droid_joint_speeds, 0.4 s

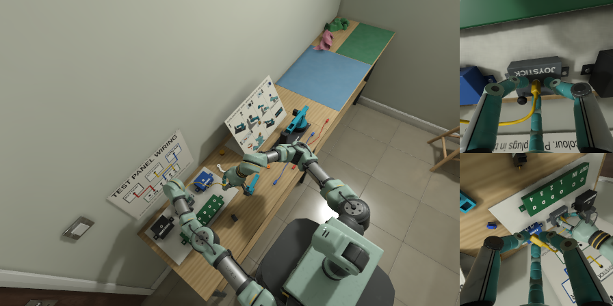R joints 71 30 -55 113 -152 112 174, 547 -66 1015, 41 35 -85, 64 55 53, 16, tips 0 -21 147, 13 6 149, -12 6 149. L joints 84 0 -87 21 -124 90 110, 718 114 876, 17 -2 -99, -42 90 -9, 30, tips 0 23 146, 20 -12 147, -20 -11 147. Torso joints 355. Base. Camera 142 212 2069, 41 -34 -85, -75 -65 -10

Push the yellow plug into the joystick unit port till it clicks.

[0.00, 0.00, 0.00, 0.00, 0.00, 0.00, 0.00, 0.99, 0.000, 0.000, 0.000, 0.000, 0.000, 0.000, 0.000, 0.000, 0.000, -0.05, 0.39, 0.18, 0.66, 0.04, -0.08, 0.62, 0.79, 0.000, 0.000, 0.000, 0.000, 0.000, 0.000, 0.000, 0.000, 0.000, 0.000, 0.000, 0.000, 0.000]
